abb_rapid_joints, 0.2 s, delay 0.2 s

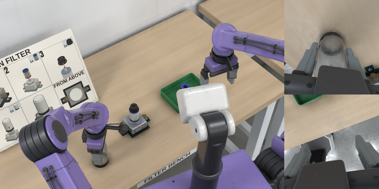R joints 163 44 23 108 -21 -92 57, 459 -297 203, 0 0 -100, 0 -100 0, 94. L joints 141 14 27 110 -26 -53 119, 463 138 45, 0 0 -100, 87 -50 0, 56. Torso joints 654. Base. Camera -369 321 1300, 61 -25 -75, -40 -92 -2
T_ROB_R: MoveAbsJ [162.6,44.2,22.9,107.7,-21.1,-91.9,56.6], vmax, fine, tool0;
T_ROB_R: g_MoveTo 93.7;
T_ROB_L: MoveAbsJ [140.7,14.2,27.4,110.0,-26.3,-52.8,119.3], vmax, fine, tool0;
T_ROB_L: g_MoveTo 55.6;
Set_torso [654.4];
Set_base [0.0,0.0,0.0];

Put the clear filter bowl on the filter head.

T_ROB_R: MoveAbsJ [162.7,44.2,22.8,107.8,-21.1,-91.9,56.6], vmax, fine, tool0;
T_ROB_L: MoveAbsJ [144.2,15.2,28.2,110.1,-22.9,-57.0,122.7], vmax, fine, tool0;
T_ROB_L: g_MoveTo 45.5;
